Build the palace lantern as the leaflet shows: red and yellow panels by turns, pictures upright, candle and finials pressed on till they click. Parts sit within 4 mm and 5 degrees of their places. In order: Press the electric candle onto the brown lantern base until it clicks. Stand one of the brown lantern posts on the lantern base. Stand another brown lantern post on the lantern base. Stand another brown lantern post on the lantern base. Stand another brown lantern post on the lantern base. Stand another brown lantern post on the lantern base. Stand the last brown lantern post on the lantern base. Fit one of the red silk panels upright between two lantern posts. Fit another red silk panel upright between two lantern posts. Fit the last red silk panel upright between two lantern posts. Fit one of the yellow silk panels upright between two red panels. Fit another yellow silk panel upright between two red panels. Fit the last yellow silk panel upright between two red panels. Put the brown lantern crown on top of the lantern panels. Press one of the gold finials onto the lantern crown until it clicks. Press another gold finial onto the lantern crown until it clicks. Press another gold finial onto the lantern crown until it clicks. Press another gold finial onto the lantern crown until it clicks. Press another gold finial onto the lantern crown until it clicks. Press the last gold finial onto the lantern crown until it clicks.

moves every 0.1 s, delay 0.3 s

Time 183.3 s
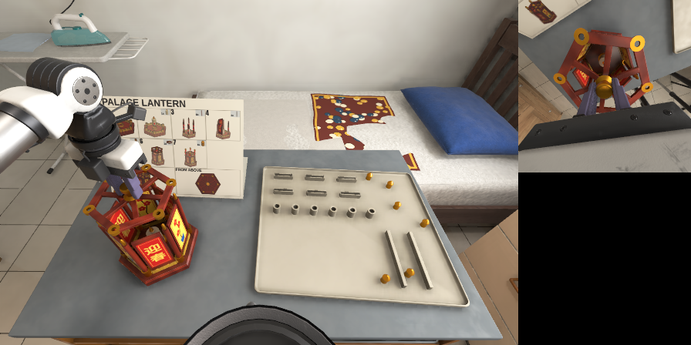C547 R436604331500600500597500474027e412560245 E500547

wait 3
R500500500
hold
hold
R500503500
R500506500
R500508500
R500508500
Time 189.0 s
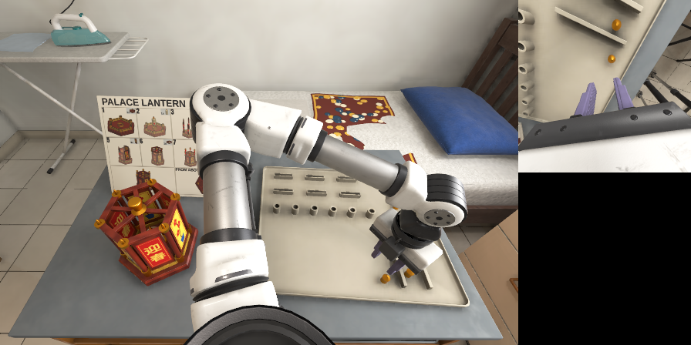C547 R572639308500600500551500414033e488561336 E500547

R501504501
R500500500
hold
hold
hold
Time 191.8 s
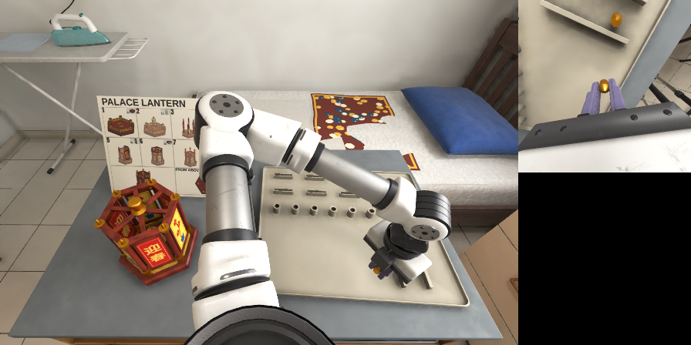C547 R567645308501600500550500413017e486563336 E500547

R474492502
hold
hold
hold
hold
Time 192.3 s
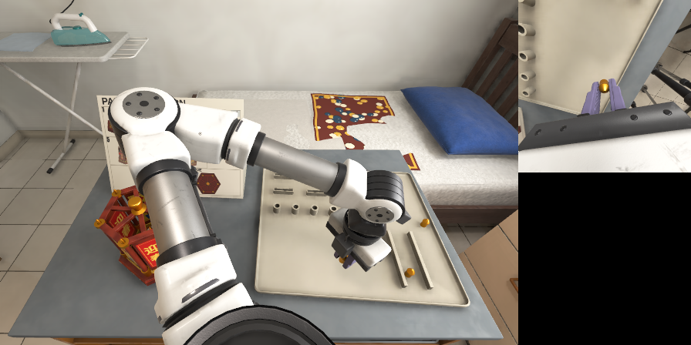C547 R547636310500600500550500413017e461557327 E500547

hold
R484495502
R467489503
R452484504
R446482505
R447482507499500501500
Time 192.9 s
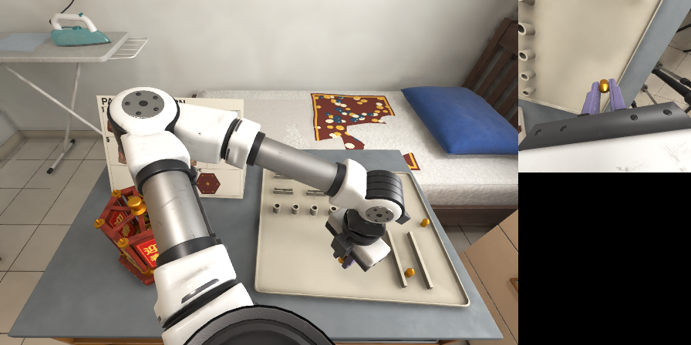C547 R547636310500600500550500413017e459556325 E500547

R466488505
R487496502
hold
hold
hold
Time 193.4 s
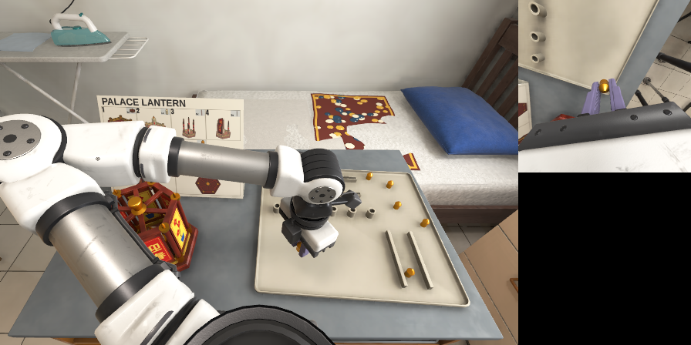C547 R522628313501600500550500413017e434553303 E500547

B499500500
R500500503 B498501500
R501500506 B495502499
R502500509 B491503499
R502500511 B488504498
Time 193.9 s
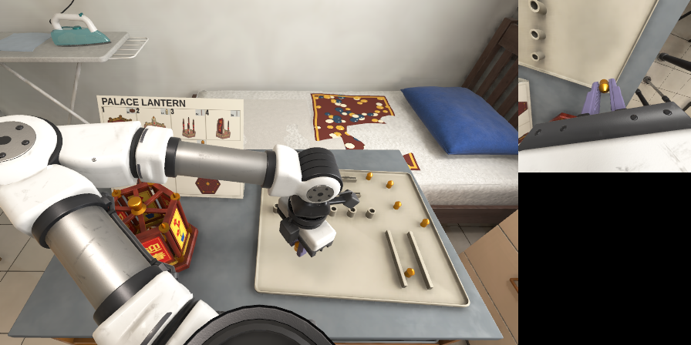C547 R522628313500600500550500413017e434552303 E500547

R502499512 B487504498
R502499512500499500500 B488504498
R502500511 B489504498
R502500508 B492503498
R501500505 B495502499
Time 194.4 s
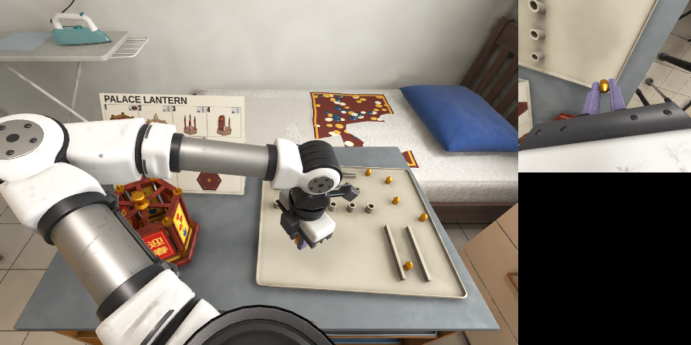C547 R523628317500600500550500413017e435553305 E500547

hold
hold
hold
hold
R493498500
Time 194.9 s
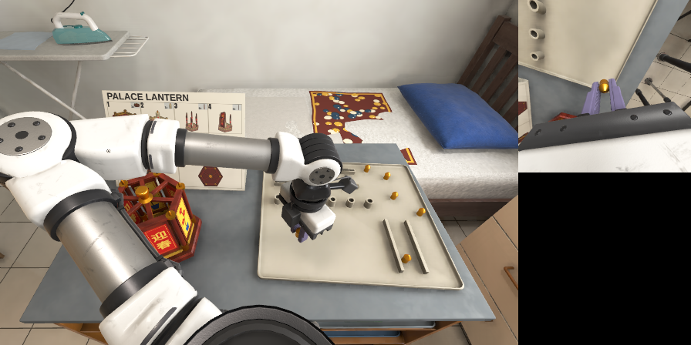C547 R524628321500600499551500414017e436553306 E500547

R487496500
R485495500
R484494500
R470490502
R454485504
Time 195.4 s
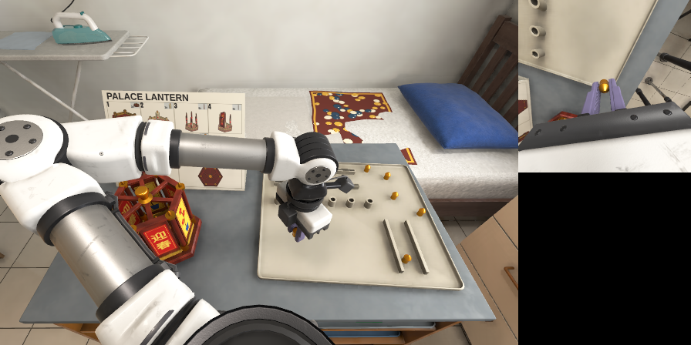C547 R522627321500600500551500414017e433553303 E500547

R444481505
R443481504
R443481504500500501500
R444482504
R444481504
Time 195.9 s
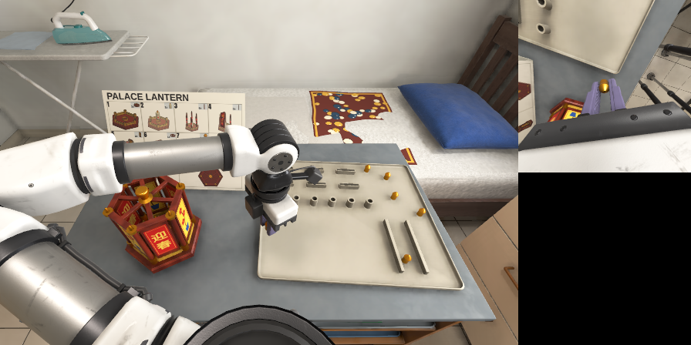C547 R507622322501600500551500414017e422553284 E500547

R444481504
R443481505
R443482505
R444482504
R444481504
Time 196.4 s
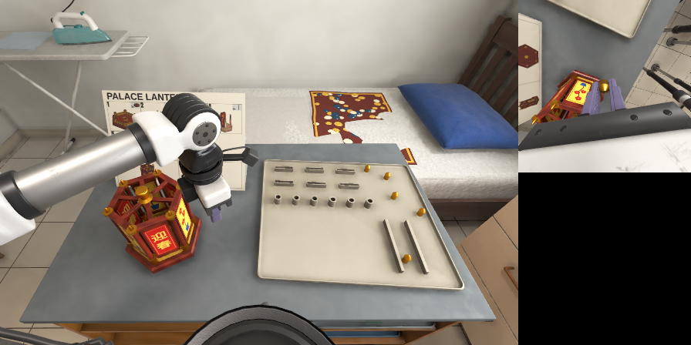C547 R475611325501600500551500414017e414555258 E500547

R443482504
R443484505
R443488505
R444494505e503490492
R452507504e503491494
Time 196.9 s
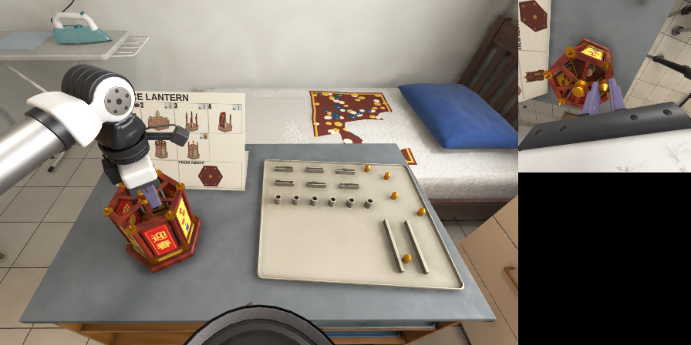C547 R449603327501600500551500414017e413556244 E500547

R464518503
R480526502500500501500
R491525501
R499517501
R500508500
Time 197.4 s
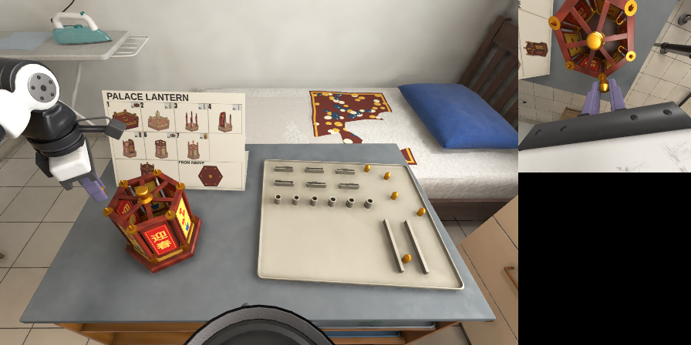C547 R421602330501600500551500414017e413555240 E500547

hold
hold
hold
hold
hold
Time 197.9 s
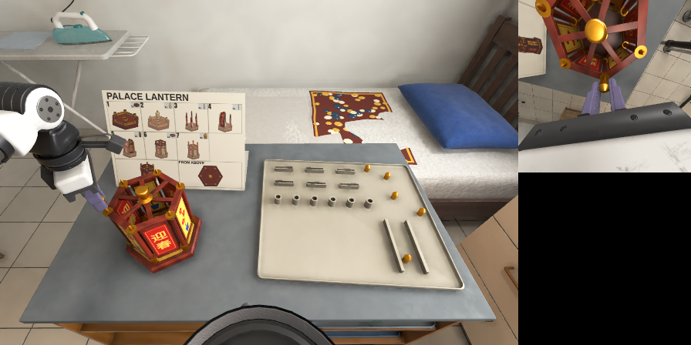C547 R419609330500600500551500414017e413559240 E500547

R501500501
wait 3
R500503500
R500507499
R500510499
R500511500
R500511500
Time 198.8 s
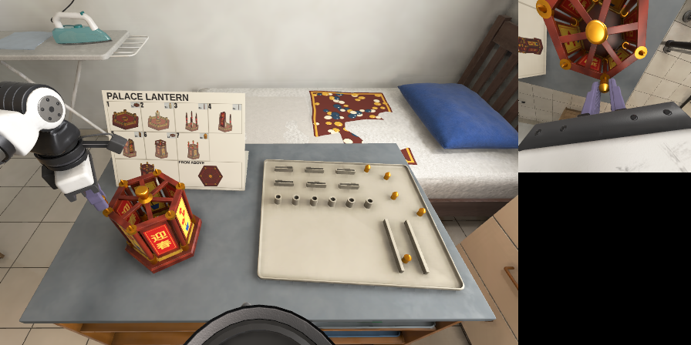C547 R419609330500600500551500414017e413559240 E500547

R500511500
R500507500
hold
hold
hold
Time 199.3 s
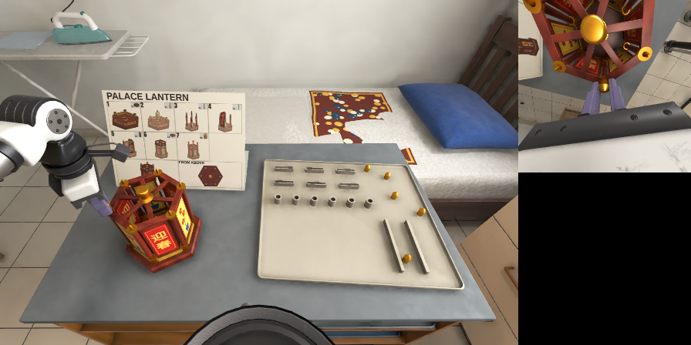C547 R419615330500600500551500414017e412562240 E500547

hold
R500500500
R500497500
R500496500
hold
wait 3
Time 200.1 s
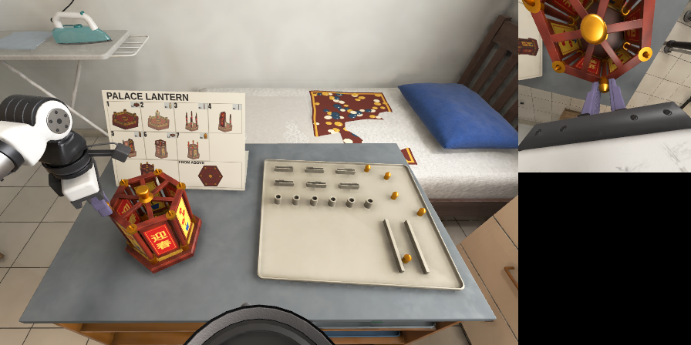C547 R420614330500600500551500414017e412561240 E500547

hold
hold
R499502500
R499504500500500500515
hold
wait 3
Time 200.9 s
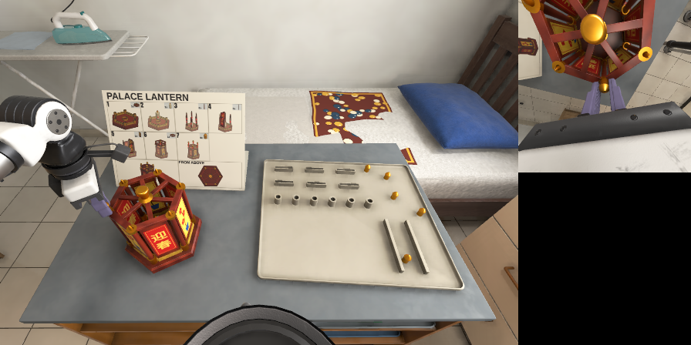C547 R419615330500600500551500414017e412561240 E500547

hold
R500498500
R501486500
R502473501
R506464501
R513465503
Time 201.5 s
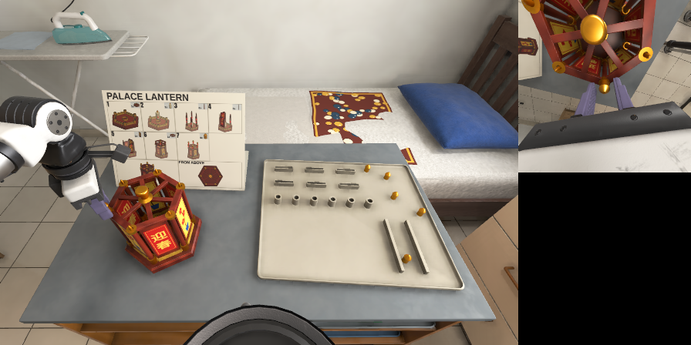C547 R419615330500600500551500414032e412561240 E500547

R529475507
R545489511
R554501513
R557508513
R557512513
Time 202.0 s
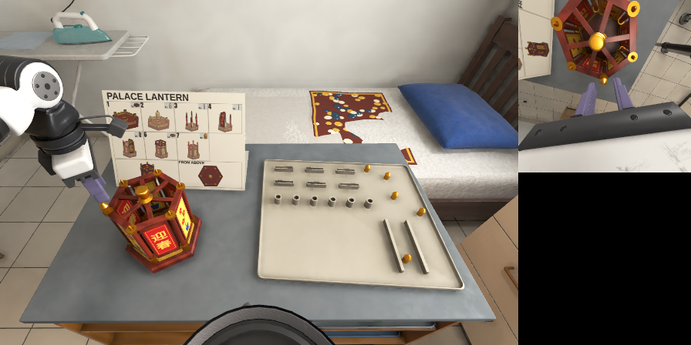C547 R425600331500600500551500414032e414554242 E500547

R558513513
R558513513
R557513513
R557513514501500499500
R557513514
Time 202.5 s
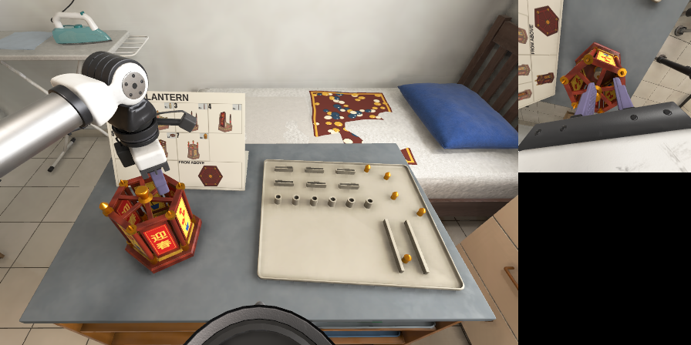C547 R453604337499600500551500414032e415550256 E500547

R557512513
R558512513
R558513513
R557513513
R557512513
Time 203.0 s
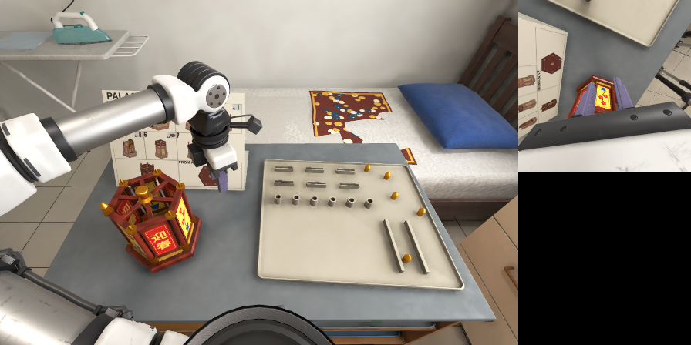C547 R482610344500600500551500414032e420548278 E500547

R557512513
R558512513
R558513513
R557513513
R557513513
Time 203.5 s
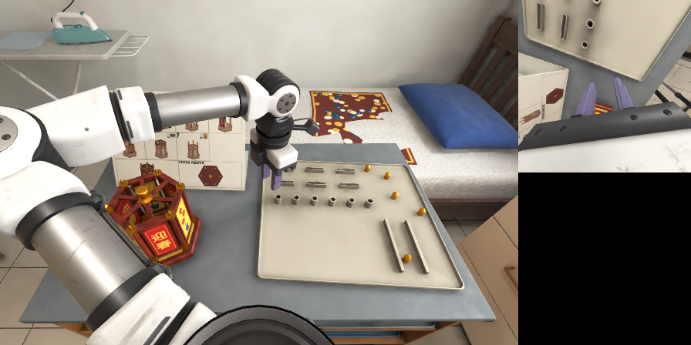C547 R511617350500600500551500414032e435548303 E500547

R557512513
R558512513
R558512513
R557513513
R557513513
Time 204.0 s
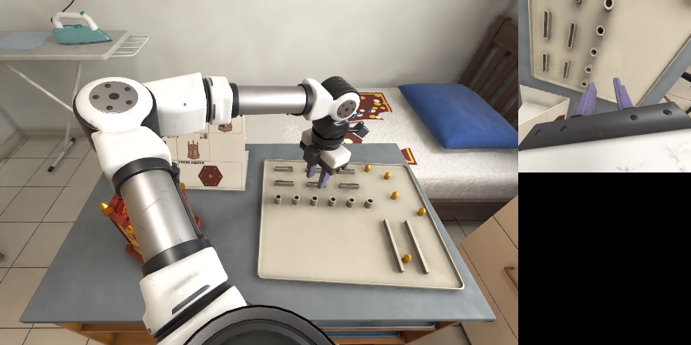C547 R538623356499600500551500414032e458551323 E500547

R557513513
R557512513
R557512513
R557513513
R556515513
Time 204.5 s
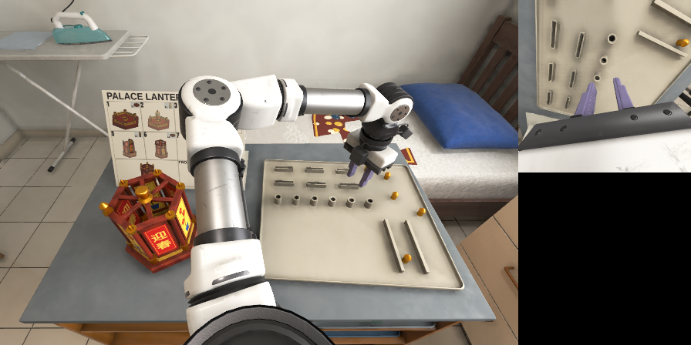C547 R570630363499600499551500414032e485557335 E500547

R552520512
R546526511
R531530508
R516530505
R504521503
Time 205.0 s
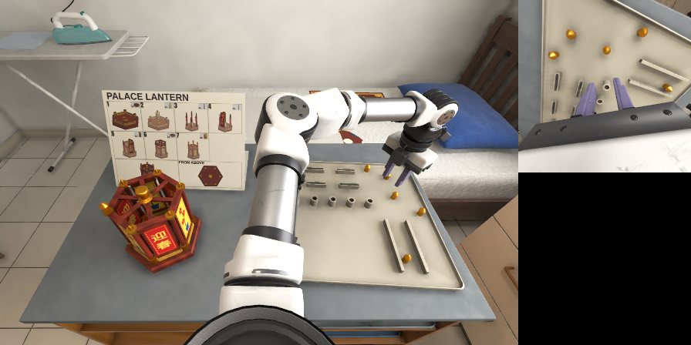C547 R598637369499600500551500414032e515566337 E500547

R501509501
R500501501500500499500
hold
hold
hold
